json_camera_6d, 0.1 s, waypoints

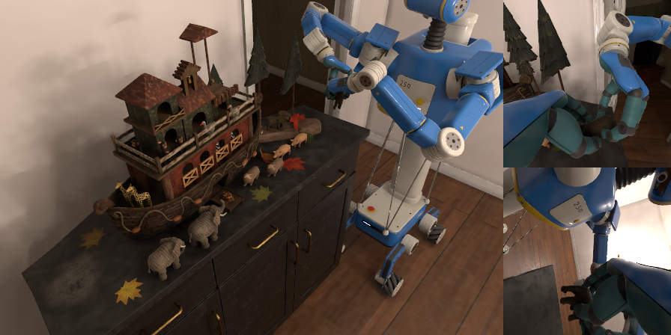R 339 -288 1382, -4 99 11, 92 8 -39, 25, tips 15 26 124, 21 66 125, 5 65 125. L 327 -268 1357, 22 29 93, 94 18 -28, 26, tips 15 -26 124, 21 -68 125, 4 -67 125. Base. Camera 816, -4 -77 -63
{"right": {"position": [0.339, -0.288, 1.382], "rotation": [0.392, -0.087, 0.916, 0.919, 0.078, -0.386], "gripper": 0.025, "thumb": [0.015, 0.026, 0.124], "index": [0.021, 0.066, 0.125], "middle": [0.005, 0.065, 0.125]}, "left": {"position": [0.327, -0.268, 1.357], "rotation": [0.252, -0.939, 0.233, 0.942, 0.183, -0.282], "gripper": 0.026, "thumb": [0.015, -0.026, 0.124], "index": [0.021, -0.068, 0.125], "middle": [0.004, -0.067, 0.125]}, "base": [0.000, 0.000, 0.000]}

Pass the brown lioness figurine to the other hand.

{"right": {"position": [0.339, -0.289, 1.384], "rotation": [0.403, -0.082, 0.911, 0.914, 0.087, -0.397], "gripper": 0.011, "thumb": [0.014, 0.026, 0.124], "index": [0.021, 0.065, 0.125], "middle": [0.005, 0.064, 0.125]}, "left": {"position": [0.329, -0.269, 1.354], "rotation": [0.252, -0.939, 0.233, 0.942, 0.182, -0.283], "gripper": 0.011, "thumb": [0.017, -0.050, 0.117], "index": [0.020, -0.053, 0.121], "middle": [0.004, -0.059, 0.122]}, "base": [0.000, 0.000, 0.000]}
